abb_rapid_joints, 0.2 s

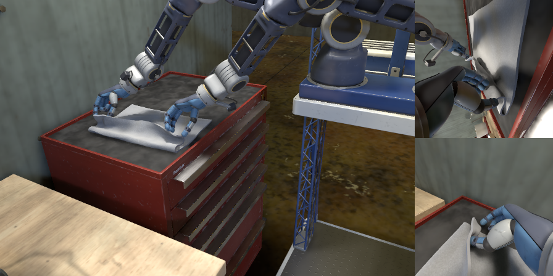R joints 72 67 -3 79 124 28 -88, 494 -771 39, 64 3 -77, 7 -100 2, 19, tips 12 17 104, 12 62 105, 5 36 61, -9 33 55. L joints -56 66 24 85 -140 35 79, 471 -497 39, 65 -8 -76, 9 100 -3, 31, tips 12 -17 104, 17 -62 105, 3 -61 105, -11 -60 103. Torso joints 729. Camera 1227 69 518, -75 -46 -47, -51 86 -4
T_ROB_R: MoveAbsJ [71.7,66.9,-3.3,78.6,123.5,27.8,-88.3], vmax, fine, tool0;
T_ROB_R: g_MoveTo 19.4;
T_ROB_R: Set_thumb [12.3,17.1,104.1];
T_ROB_R: Set_index [12.5,61.9,104.7];
T_ROB_R: Set_middle [5.3,36.5,61.0];
T_ROB_R: Set_ring [-8.6,33.5,54.6];
T_ROB_L: MoveAbsJ [-56.2,66.2,24.4,85.3,-140.0,35.2,79.4], vmax, fine, tool0;
T_ROB_L: g_MoveTo 31.3;
T_ROB_L: Set_thumb [12.4,-17.2,104.0];
T_ROB_L: Set_index [17.4,-61.6,105.0];
T_ROB_L: Set_middle [3.4,-60.6,104.8];
T_ROB_L: Set_ring [-11.3,-60.2,102.7];
Set_torso [729.3];

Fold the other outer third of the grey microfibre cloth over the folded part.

T_ROB_R: MoveAbsJ [71.0,65.7,-4.3,79.5,124.1,24.9,-87.8], vmax, fine, tool0;
T_ROB_R: g_MoveTo 21.4;
T_ROB_R: Set_thumb [12.4,15.3,104.2];
T_ROB_R: Set_index [12.8,63.1,105.3];
T_ROB_R: Set_middle [5.4,36.6,62.3];
T_ROB_R: Set_ring [-8.7,33.9,55.3];
T_ROB_L: MoveAbsJ [-56.4,65.4,25.3,85.9,-136.1,35.2,79.8], vmax, fine, tool0;
T_ROB_L: g_MoveTo 34.2;
T_ROB_L: Set_thumb [12.7,-15.7,104.3];
T_ROB_L: Set_index [17.8,-62.6,105.1];
T_ROB_L: Set_middle [3.0,-63.1,105.2];
T_ROB_L: Set_ring [-11.3,-61.7,102.3];
